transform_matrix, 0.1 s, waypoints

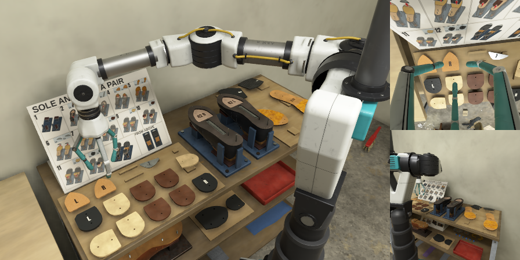R 606 170 103, -1 0 -100, -84 -54 1, 67, tips 0 -40 200, 35 20 200, -34 20 199. Base. Camera -24 621 823, 42 -66 -62, -84 -54 0
matrix: 0.544 -0.839 -0.011 0.606 -0.839 -0.544 -0.004 0.170 -0.002 0.012 -1.000 0.103; gripper: 0.067; thumb: 0.000 -0.040 0.200; index: 0.035 0.020 0.200; middle: -0.034 0.020 0.199
base: 0.000 0.000 0.000

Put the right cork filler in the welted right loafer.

matrix: 0.545 -0.838 0.002 0.615 -0.838 -0.545 0.000 0.185 0.001 -0.002 -1.000 0.089; gripper: 0.068; thumb: 0.000 -0.041 0.200; middle: -0.035 0.020 0.199
